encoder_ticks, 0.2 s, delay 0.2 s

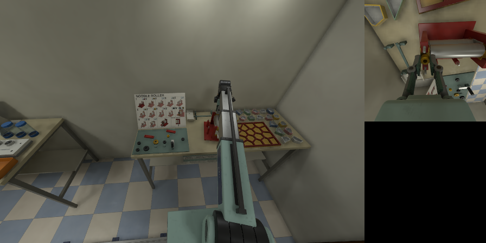R joints 13 97 158 156 0 -97 -93, 797 -177 159, 0 0 -100, -98 18 0, 20. Torso joints 605. Base. Camera 37 165 791, 72 -5 -69, -6 -100 0
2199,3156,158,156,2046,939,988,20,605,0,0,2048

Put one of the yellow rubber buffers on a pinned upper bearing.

2199,3152,157,155,2046,944,988,11,605,0,0,2048
